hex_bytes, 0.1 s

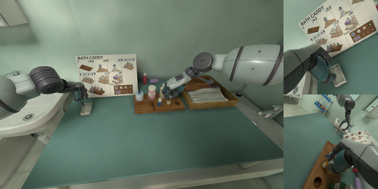R 179 429 466, -5 99 12, -99 -3 -10, 7, tips 21 43 153, 30 71 154, 6 70 154. L -363 442 448, 0 100 -1, 17 -1 -99, 41, tips 22 -27 153, 30 -88 155, 5 -89 154. Base. Head -6 41. Camera 528, 0 66 75, 100 0 0

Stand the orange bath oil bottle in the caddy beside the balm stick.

800800800800800800FFF7E77B280C80C83380D80083280C800800800800800800A7A800800800800800800800800800800800800800800
